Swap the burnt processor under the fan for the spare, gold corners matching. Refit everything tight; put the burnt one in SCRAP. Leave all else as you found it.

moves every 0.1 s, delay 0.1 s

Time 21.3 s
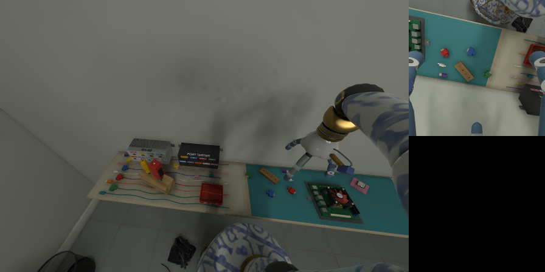C545 R585603318500600500409500542142t500418647i571541647m429541647e550533245 E525545

hold
hold
R485506500501502503500t500504500i497498500m503498500
R469512501503504506500t500509500i492495500m508495500
R455517502504505508500t500512500i490494500m510494500
R448520502504506509500t500510500i491495500m509495500
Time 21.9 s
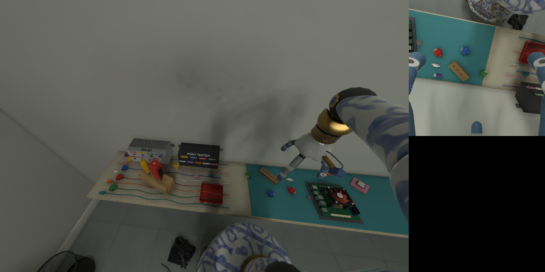C545 R579606319496600502411495545139t500422647i567539647m433539647e549533243 E525545

R444522502504507511500t500508500i492495500m508495500
R443522502504508511500t500506500i497498500m503498500
R443523502504508512500t500504500i497498500m503498500
R442523503504507512500t500498500i495498500m505498500
R442522503504506512500t500509501i479488500m521488500
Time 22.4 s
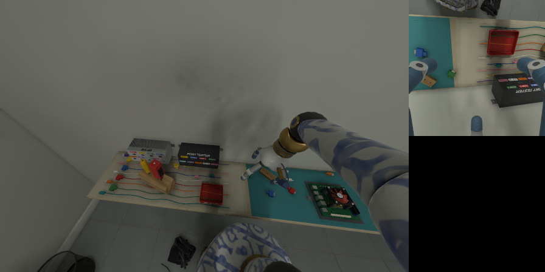C545 R545619320476596512422474556114t500436647i557532647m443532647e546533236 E525545

R443522502504507512500t500500499i499500500m501500500
R443523502503507513500t500510500i490494500m510494500
R442523503503507513500t500497499i510506499m490506499
R442523503503506513500i507504499m493504499
R442522502503506513500
